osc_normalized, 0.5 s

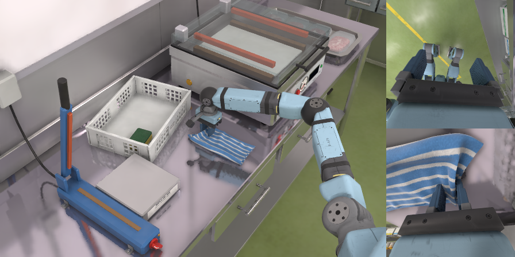R 343 -908 864, 1 -1 -100, 71 -70 2, 26. L 575 -13 1031, 0 0 -100, 0 -100 0, 94. Camera 609 420 2071, -11 -74 -66, -99 15 1

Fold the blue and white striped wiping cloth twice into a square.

[-0.029, 0.036, -0.006, 0.006, 0.000, -0.001, 0.80, 0.000, 0.000, 0.000, 0.000, 0.000, 0.000, -1.00]
